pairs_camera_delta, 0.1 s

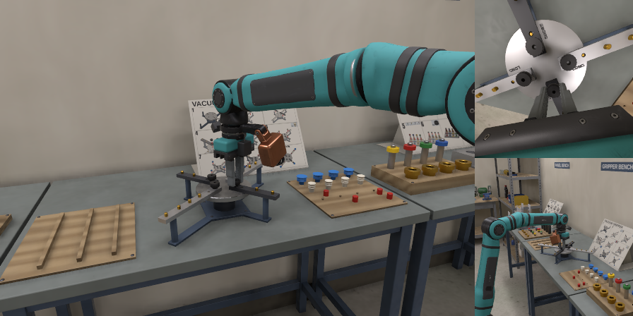R -5 59 870, 3 95 31, 64 -25 72, 23. Camera 412, -2 -95 -30

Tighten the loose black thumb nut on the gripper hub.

position x=+0 y=+0 z=+0 rotation rx=-0.1 ry=+0.2 rz=+0.0 grip=-11
